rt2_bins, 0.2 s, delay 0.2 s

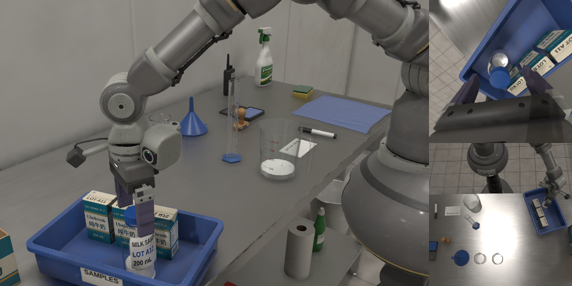R 402 450 150, 0 0 -100, 93 -37 0, 94. Camera -103 870 594, 55 -72 -42, -79 -61 1

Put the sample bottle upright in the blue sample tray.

0 127 128 136 128 128 128 0
